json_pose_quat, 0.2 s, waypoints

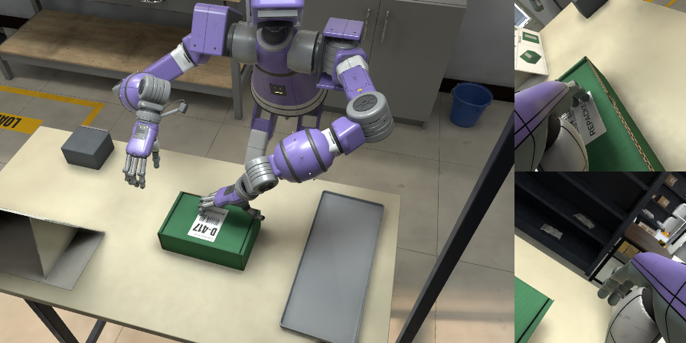R 511 -239 997, 20 1 -98, 98 -2 20, 76, tips 15 1 124, 21 92 125, 4 92 125, -13 92 122. L 502 -8 880, 5 9 -99, 4 99 9, 96, tips 15 36 107, 21 -130 107, 3 -132 106, -12 -131 105. Base. Camera 1225 286 1916, -64 -20 -74, -28 96 -2
{"right": {"position": [0.511, -0.239, 0.997], "rotation": [0.070, 0.710, 0.697, 0.076], "gripper": 0.076, "thumb": [0.015, 0.001, 0.124], "index": [0.021, 0.092, 0.125], "middle": [0.004, 0.092, 0.125], "ring": [-0.013, 0.092, 0.122]}, "left": {"position": [0.502, -0.008, 0.880], "rotation": [0.026, 0.020, 0.998, 0.047], "gripper": 0.096, "thumb": [0.015, 0.036, 0.107], "index": [0.021, -0.130, 0.107], "middle": [0.003, -0.132, 0.106], "ring": [-0.012, -0.131, 0.105]}, "base": [0.000, 0.000, 0.000]}

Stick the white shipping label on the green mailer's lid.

{"right": {"ring": [-0.013, 0.093, 0.122]}, "left": {"position": [0.501, -0.006, 0.874], "rotation": [0.024, 0.022, 0.998, 0.055], "index": [0.021, -0.130, 0.108], "middle": [0.005, -0.130, 0.109], "ring": [-0.013, -0.130, 0.105]}}
